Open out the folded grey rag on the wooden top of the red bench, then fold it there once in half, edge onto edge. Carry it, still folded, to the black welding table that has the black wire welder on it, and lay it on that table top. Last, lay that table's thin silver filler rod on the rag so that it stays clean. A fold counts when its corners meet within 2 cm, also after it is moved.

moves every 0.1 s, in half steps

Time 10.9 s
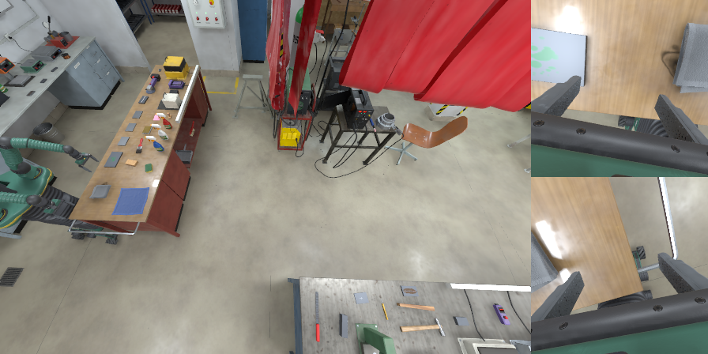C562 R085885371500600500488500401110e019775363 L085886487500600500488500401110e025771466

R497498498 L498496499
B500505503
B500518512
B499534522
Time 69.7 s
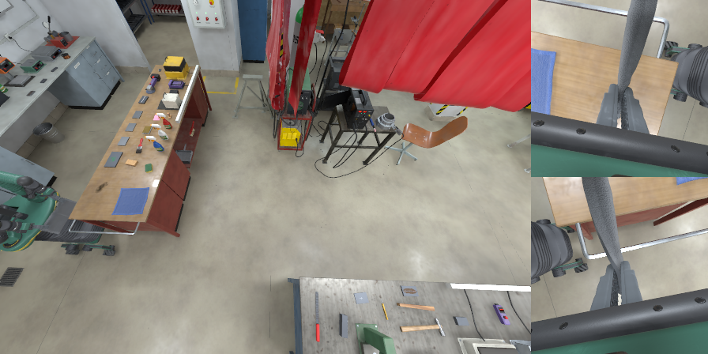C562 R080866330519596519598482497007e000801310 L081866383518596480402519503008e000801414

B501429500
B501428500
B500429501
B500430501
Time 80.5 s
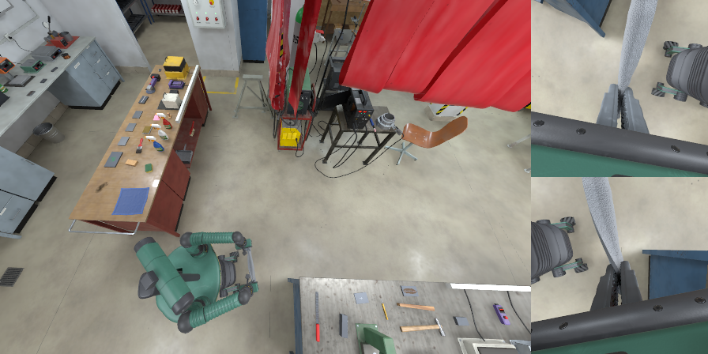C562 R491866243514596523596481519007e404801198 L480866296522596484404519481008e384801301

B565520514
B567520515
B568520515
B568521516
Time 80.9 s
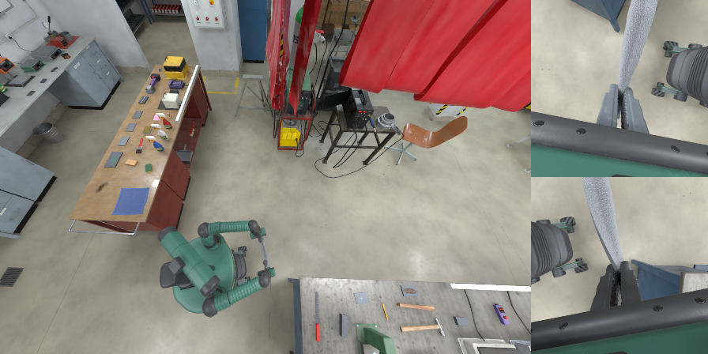C562 R518866264513596523595481524007e433801215 L505866316523596485405519477008e408801316

B569521516
B570521516
B571521516
B572522516
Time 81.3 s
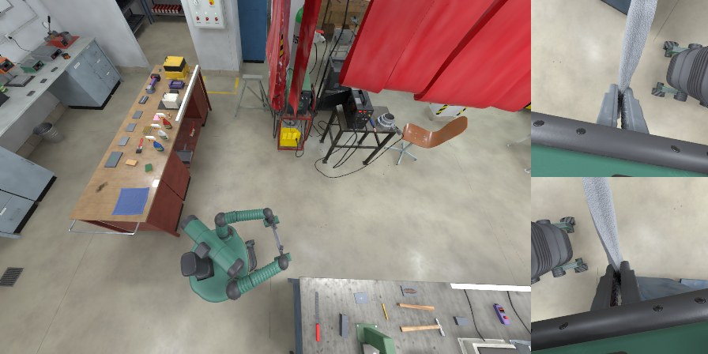C562 R545866287512596524594481528007e463801233 L530866338524596486406519472008e433801333

B573522516
B573522516
B572522517
B572522517
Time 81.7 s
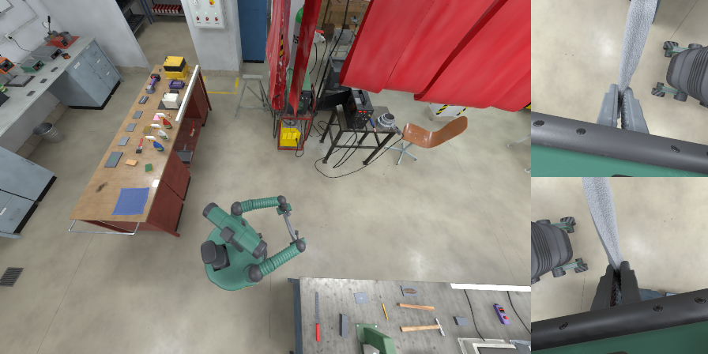C562 R572866312511596525592481533007e493801254 L555866362524596488407519467008e458801353

B572522516
B572521516
B571521516
B571521516
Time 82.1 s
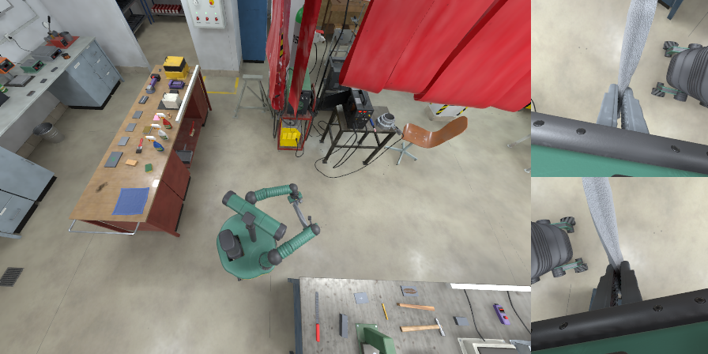C562 R598866338509596525591481538007e521801276 L578866387525596489409519463008e482801373

B570521516
B569521515
B567521515
B566520515
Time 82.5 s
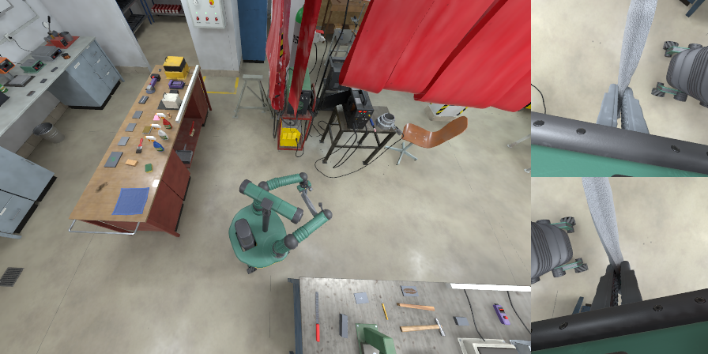C562 R621866364508596525589481542007e548801299 L598866412525596490411519459008e503801393

B565519515
B564519514
B562519514
B560518514
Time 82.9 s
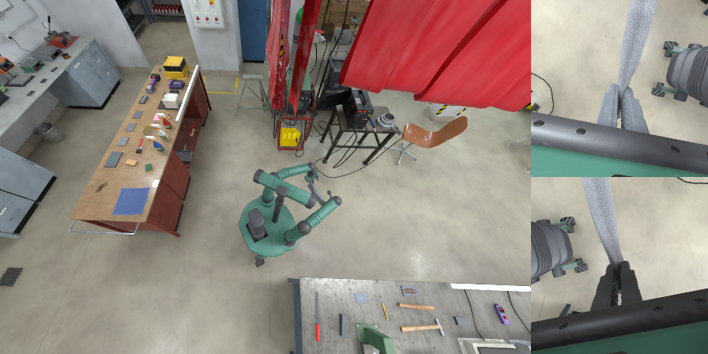C562 R641866388507596526587481546007e571801321 L617866436526596491413519455008e523801413

B557517513
B555517512
B554516512
B552515512
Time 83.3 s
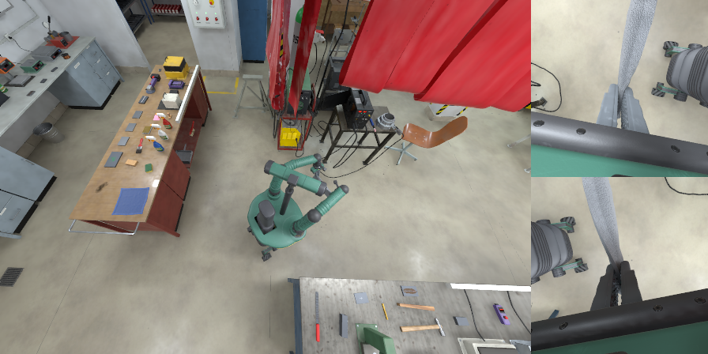C562 R658866411506596526585481549007e591801341 L631866457526596492415519451008e539801431

B549514511
B546514510
B543513510
B541512510
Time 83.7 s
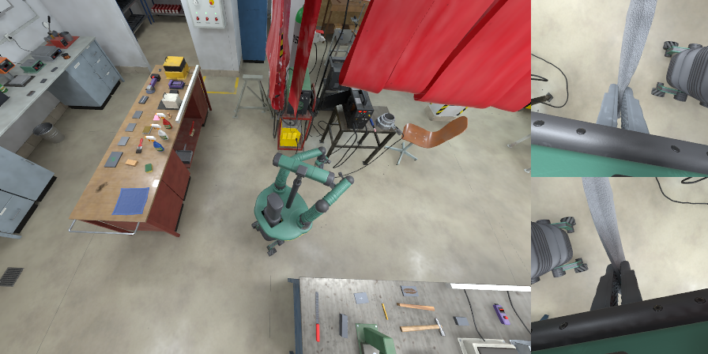C562 R671866430505596526583481552007e606801358 L643866475526596493416519449008e552801447

B538511509
B535511508
B532510507
B529508506
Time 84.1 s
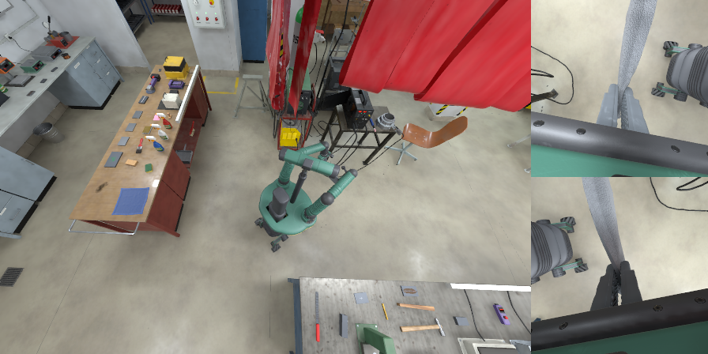C562 R680866444505596526582481554007e618801372 L651866489526596493418519447008e561801459

B526507506
B523507505
B520506504
B516505504
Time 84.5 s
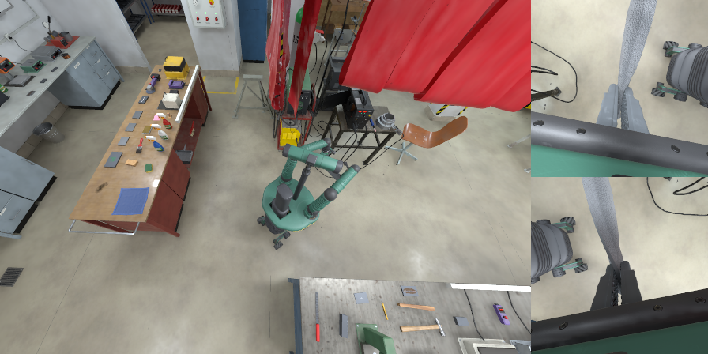C562 R686866454504596526581481555007e625801381 L656866498526596494418519446008e567801467

B513504503
B510503502
B507501501
hold
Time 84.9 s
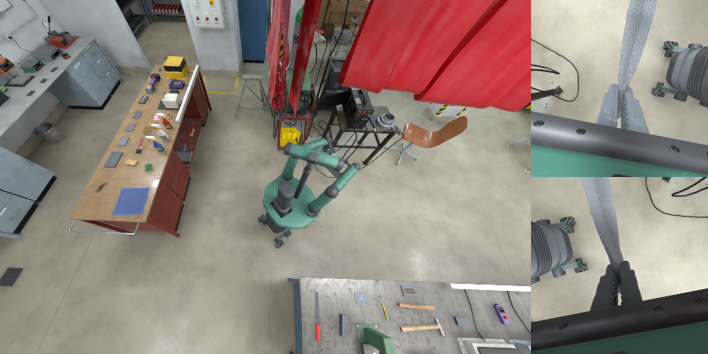C562 R688866458504596526581481556007e629801385 L659866502527596494419519445008e570801471

B501499501
B502497502
B506495503
B509492505
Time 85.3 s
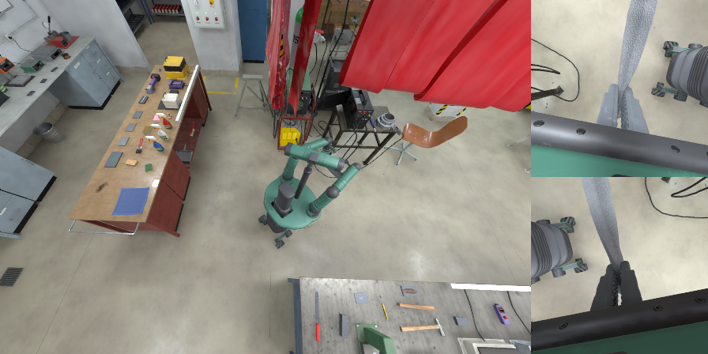C562 R690866458504596526581481556007e631801385 L660865502527596494419519444008e571801470

B511489507
B514485508
B517483509
B520481511
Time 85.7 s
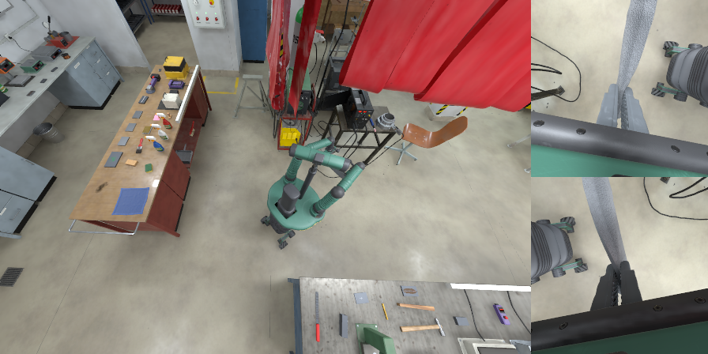C562 R698866459503596527579481558007e640801385 L667866502527596495421519442008e578801469

B522478513
B524476514
B527474515
B530471517
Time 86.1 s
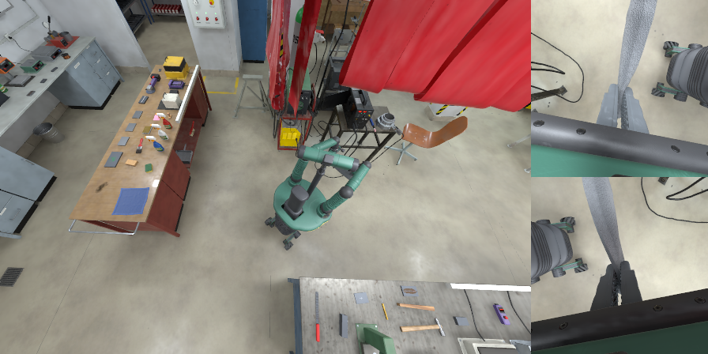C562 R711866462502596527576481562007e656801385 L678866504527596496423519439008e591801467

B532469518
B534467519
B536465520
B538462522
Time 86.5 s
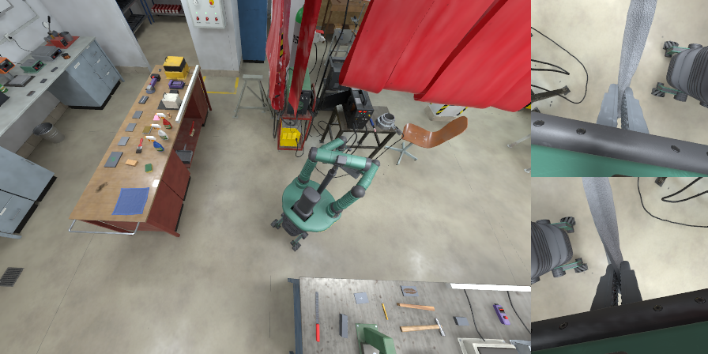C562 R729866467501596527573481566007e678801386 L694866506527596498427519434008e608801464

B540461523
B542459524
B544458525
B546456526
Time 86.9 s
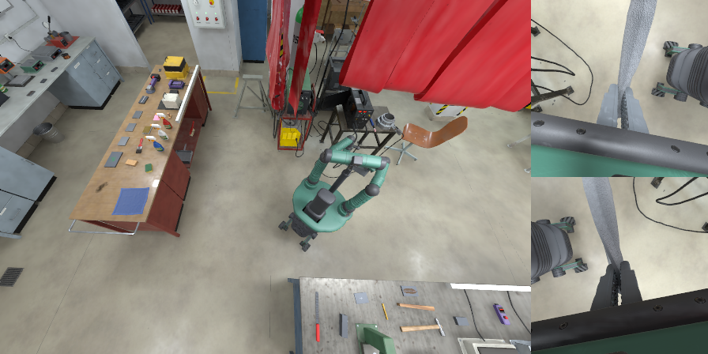C562 R751866474499596527567481571007e705801390 L713866511527596500432519429008e630801462

B547455526
B549453527
B550452528
B551451528
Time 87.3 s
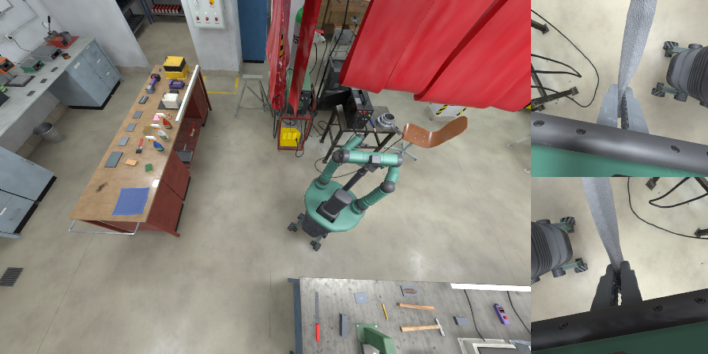C562 R775866484496596526561481577007e736801396 L734866517527596502438519424008e655801462

B551451529
B552450530
B553449530
B554449530
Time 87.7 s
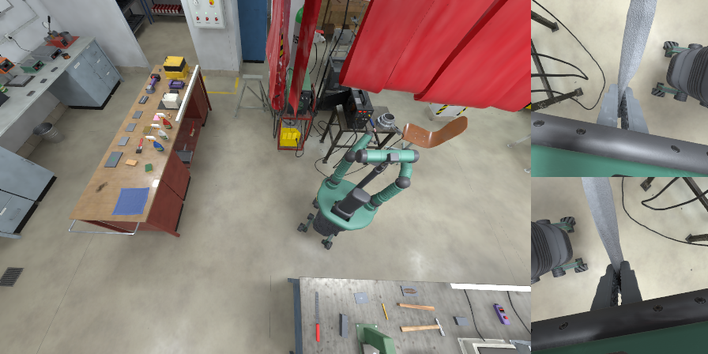C562 R800866497494596526554481582007e769801406 L756866527527596505446519418008e682801464

B555448530
B555448530
B554448530
B554448530
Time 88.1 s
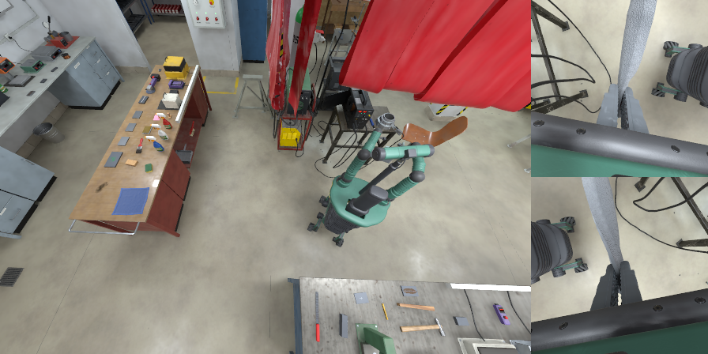C562 R822866511492596525547481586007e801801420 L775866537526596507452519414008e710801470

B554448531
B554449531
B553450530
B553450529
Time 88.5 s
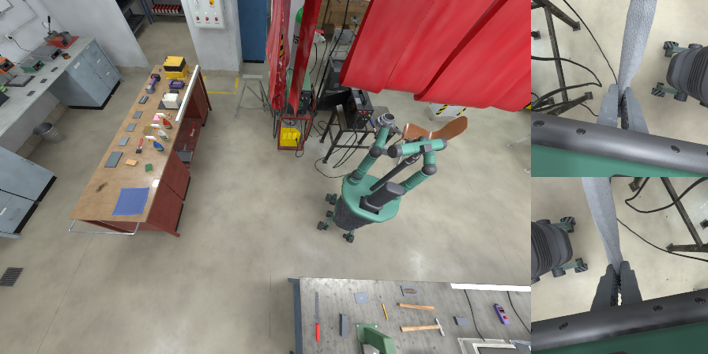C562 R847866531489596524538481591007e832801436 L798866552525596510462519410008e736801477

B552450529
B551451528
B549453528
B548454527
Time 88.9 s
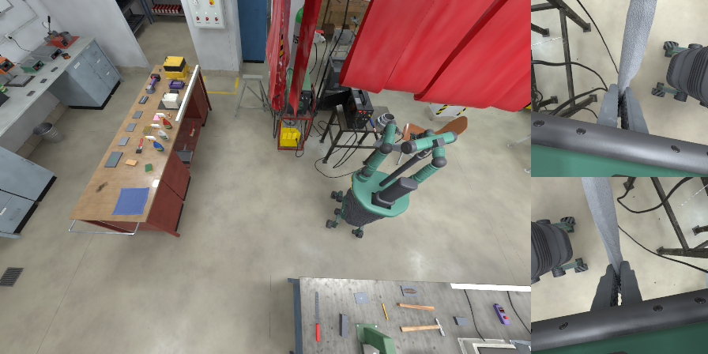C562 R866866550487596523530481594007e860801454 L816866566524596512470519407008e761801486

B547455526
B546456526
B544457525
B542459524
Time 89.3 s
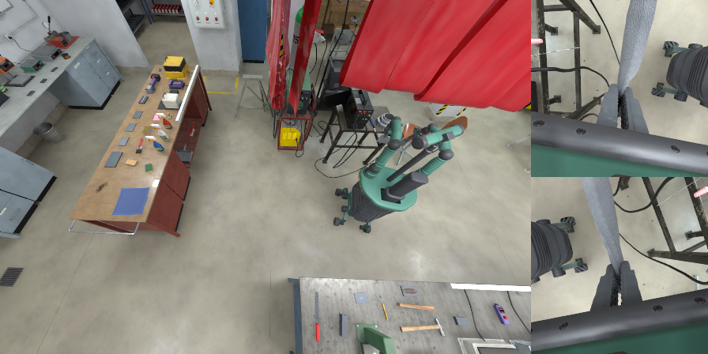C562 R882866568485596522522481596007e884801472 L830866580524596514477519405008e783801497

B540461522
B538463521
B536465521
B534467520
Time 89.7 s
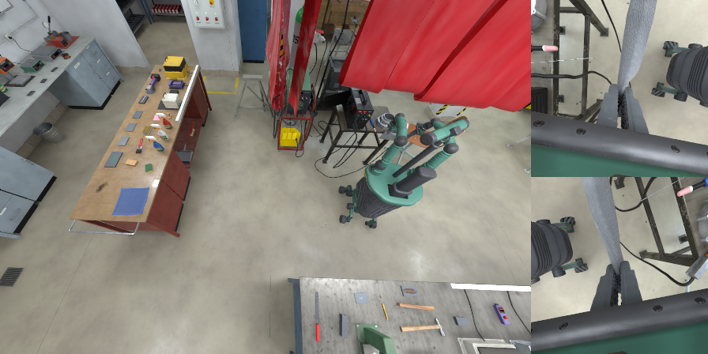C562 R893866582484596521517481597007e903801489 L841866591523596515482519403008e800801507

B532469518
B529471516
B527474515
B525476514
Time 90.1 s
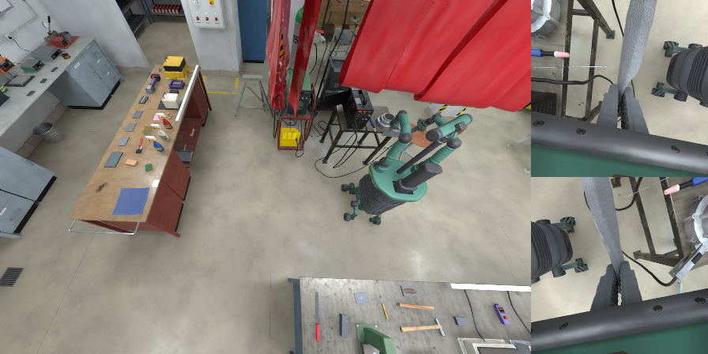C562 R903866597483596520511481598007e917801503 L850866603522596516488519403008e813801515

B522478513
B519481511
B517484509
B514486508
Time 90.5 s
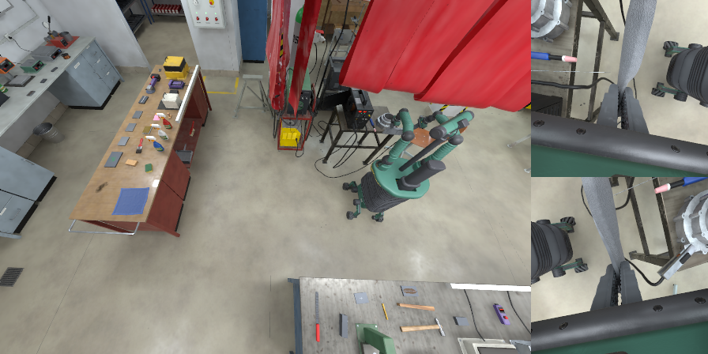C562 R908866605482596520508481598007e925801513 L855866610521596517491519402008e822801521

B511489507
B508492505
B506494503
hold
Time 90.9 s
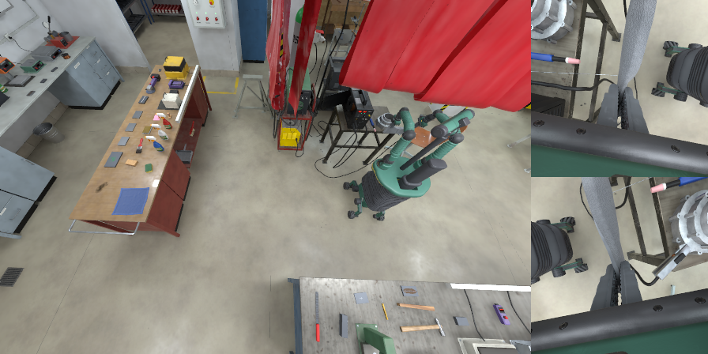C562 R910866609482596520507481598007e929801517 L857866613521596517492519402008e825801524

hold
B501499500
B502498501
B502498502
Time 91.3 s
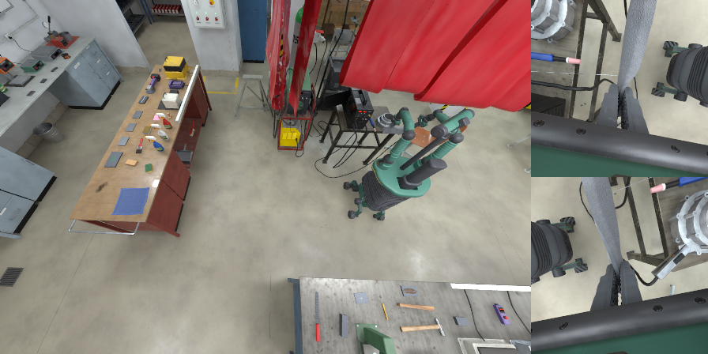C562 R910866609482596520507481598007e930801518 L857866613521596517493519402008e826801525

B502497502
B503496502
B504496502
B505496503
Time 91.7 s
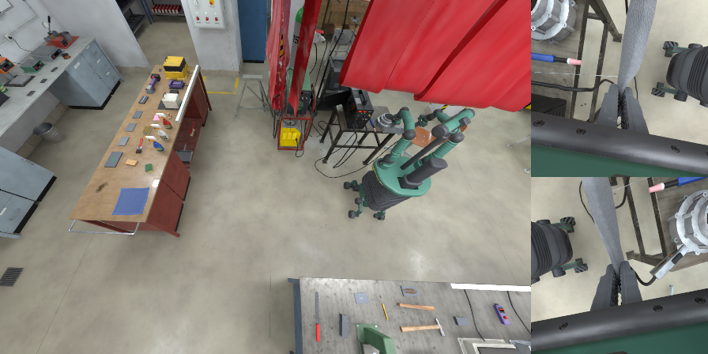C562 R911866611482596520506481598007e931801519 L858866614521596517493519402008e827801526

B506495503
B506494503
B506494503
B507493504
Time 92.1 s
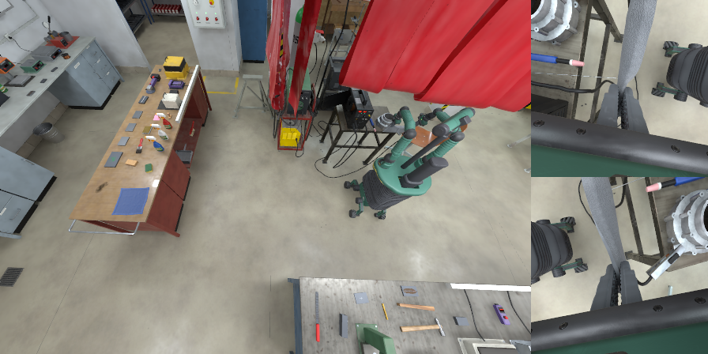C562 R913866614481596519505481598007e934801522 L859866617521596518494519402008e830801528

B507493504
B507493504
B507493504
B508492505
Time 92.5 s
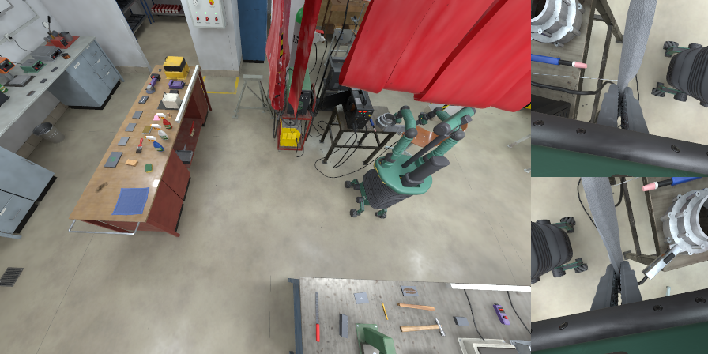C562 R914866617481596519504481598007e937801526 L861866620521596518496519402008e833801530

B508492505
B507493504
B507493504
B507493504
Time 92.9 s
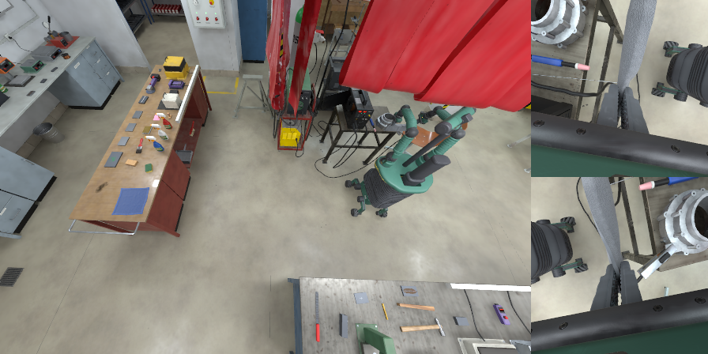C562 R916866621481596519502481598007e940801530 L863866622520596518497519402008e836801532

B507493504
B507493504
B506493503
B506494503
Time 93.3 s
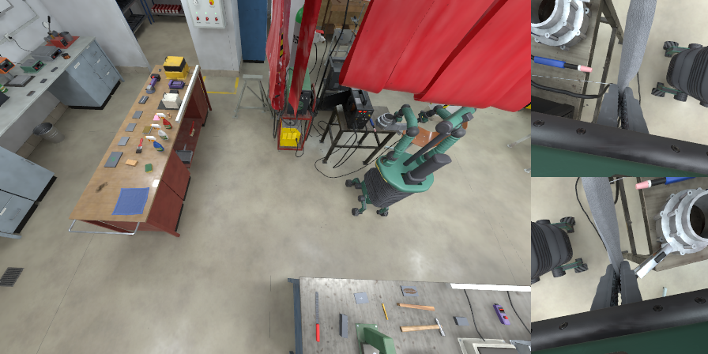C562 R918866624481596519501481598007e943801533 L865866625520596518498519402008e838801535

B505495503
B505496503
B504496503
B503496502
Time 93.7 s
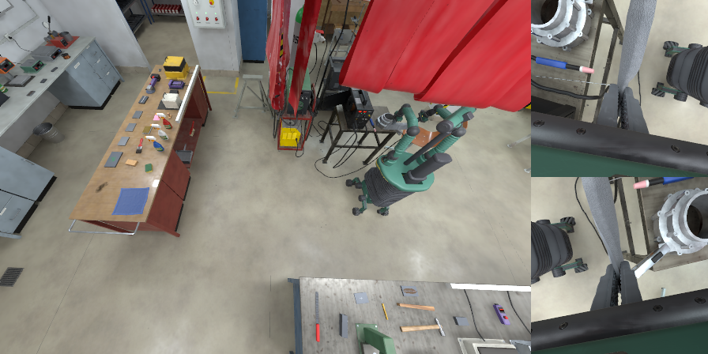C562 R919866626481596518500481598007e944801536 L866866627520596518499519402008e840801536

B503497501
hold
B501499501
hold
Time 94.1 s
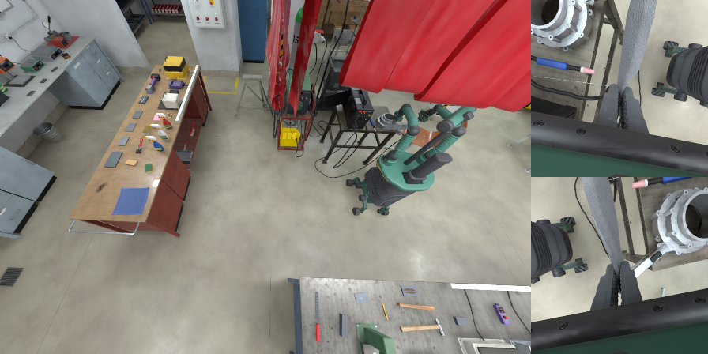C562 R920866627480596518500481598007e945801537 L866866627520596518499519402008e841801537

hold
B501499500
hold
hold
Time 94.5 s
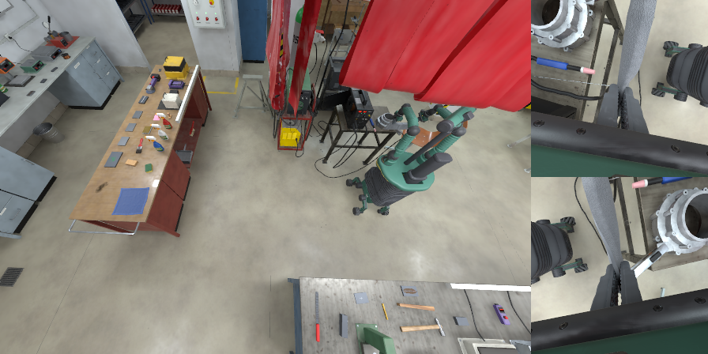C562 R920866627481596518500481598007e946801537 L866866628520596519499519402008e841801537

B501499501
hold
B502498501
hold
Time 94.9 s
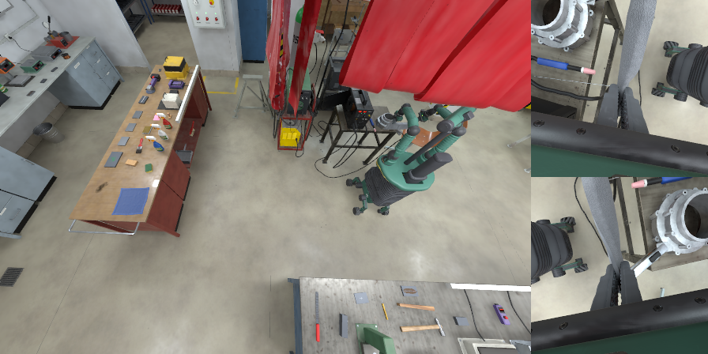C562 R920866628481596518500481598007e946801538 L867866628520596519499519402008e842801538

B502498501
B502498502
B503497502
B503497501
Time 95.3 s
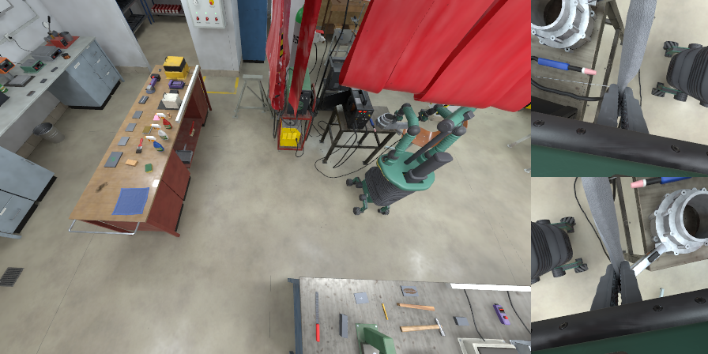C562 R920866629480596518499481598007e947801539 L867866629520596519500519402008e843801539

B503497501
B503497502
B503497502
B503497502
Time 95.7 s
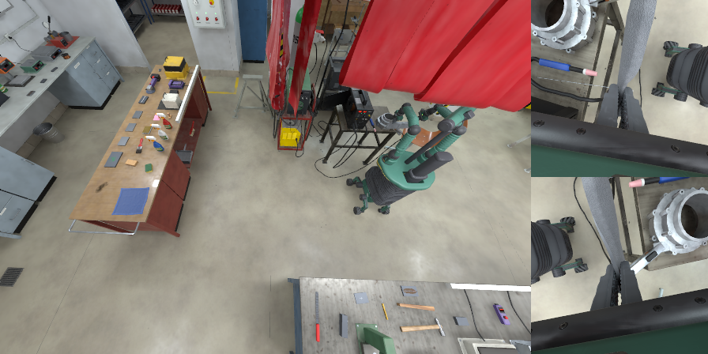C562 R921866631480596518499481598007e948801541 L868866630520596519500519402008e844801540

B503497502
B504496502
B504496502
B504496502
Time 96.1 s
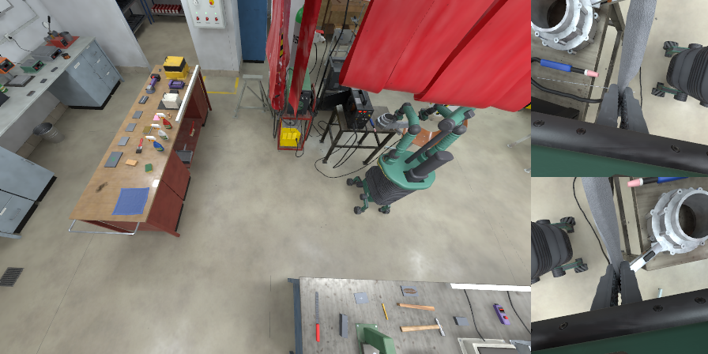C562 R922866632480596518498481598007e950801543 L869866632520596519501519402008e845801541

B503497502
B504497502
B504496502
B504496502
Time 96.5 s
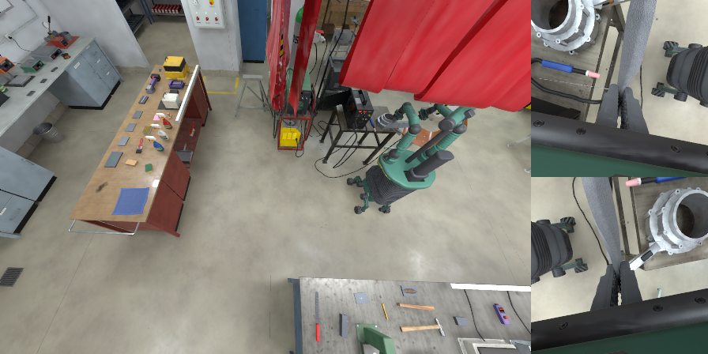C562 R923866634480596518498481598007e951801545 L869866633520596519501519402008e847801542

B503496503
B504496503
B504496502
B504496502
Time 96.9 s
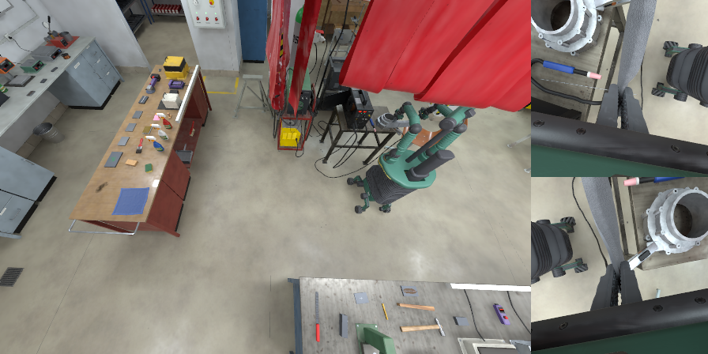C562 R924866636480596518497481598007e952801547 L870866634519596519502519402008e848801544

B503497502
B503497502
B503497502
B504496502
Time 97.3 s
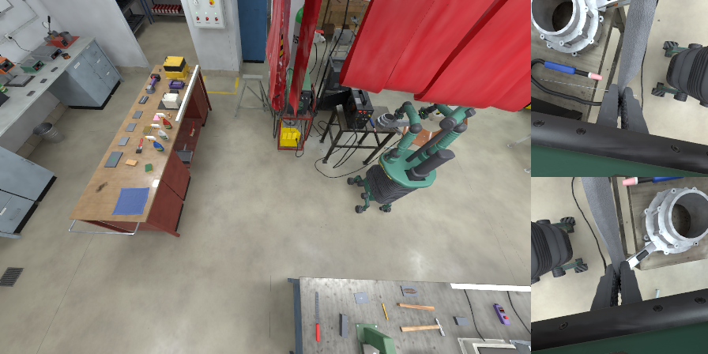C562 R924866638480596518496481598007e954801549 L871866636519596519503519402008e849801545

B503497501
B503497501
B503497502
B503497502
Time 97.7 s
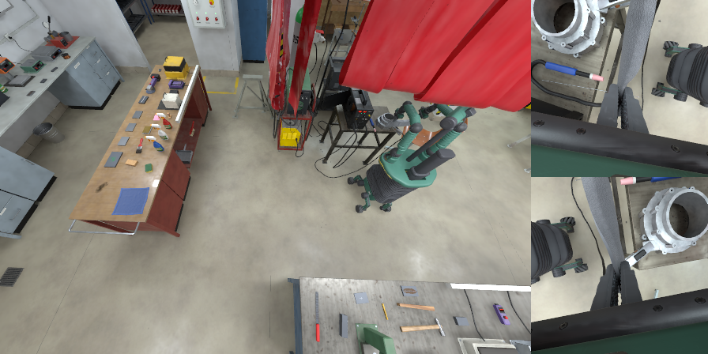C562 R925866639480596518496481598007e955801550 L872866637519596519503519402008e851801546

B502498501
B502498501
B502498501
B502498501
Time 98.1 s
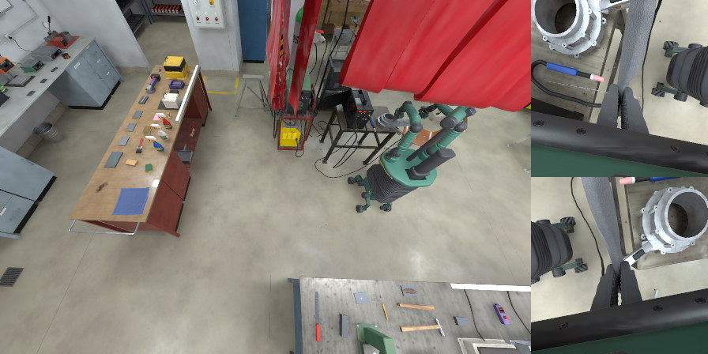C562 R926866640480596517496481598007e956801552 L872866638519596519504519402008e851801547

hold
B501499501
hold
B501499501
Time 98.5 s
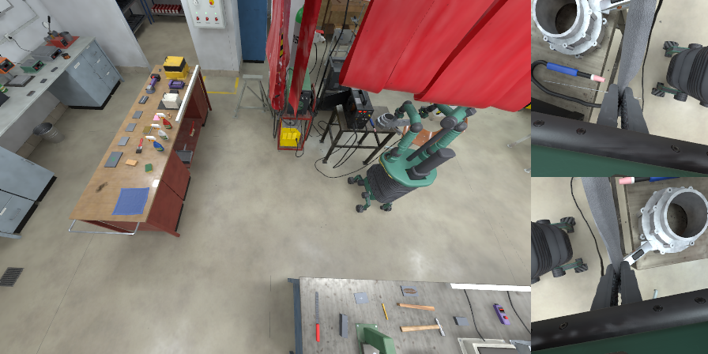C562 R926866641480596517495481598007e956801552 L873866639519596519504519402008e852801547

hold
hold
B504496502
B512487507
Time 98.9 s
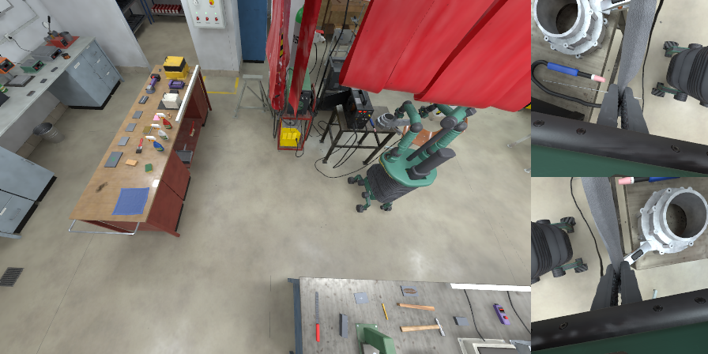C562 R926865642480596518495481598007e957801553 L872865639519596520505519402008e852801548

B519481511
B519481510
B511489506
hold
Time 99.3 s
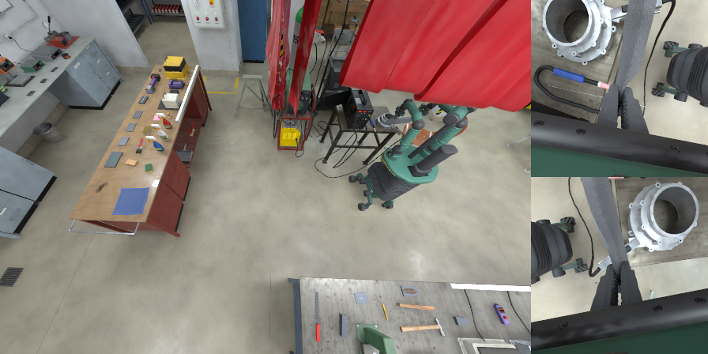C562 R932867651478596516493482598007e963801562 L878866647518596519507518402008e858801554

hold
hold
hold
hold
